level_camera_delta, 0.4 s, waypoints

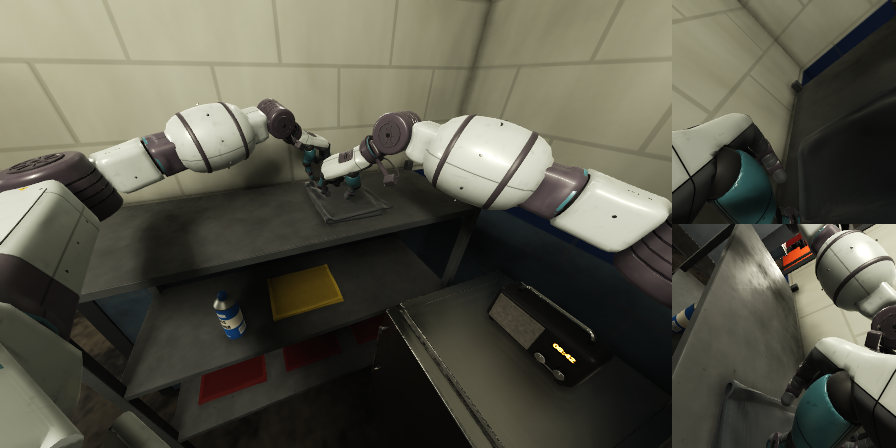R 4 284 606, -3 86 51, -99 -10 11, 22, tips 21 29 153, 22 87 155, 9 54 93. L -66 283 797, 0 95 31, -72 21 -66, 19, tips 21 -30 153, 22 -86 155, 9 -54 93. Head 25 33. Camera 1562, 0 54 84, 100 0 0

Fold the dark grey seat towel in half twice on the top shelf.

R536500522495522498499t500500500i500500500m500500500 L532500521487455480500t500500500i500500500m500500500
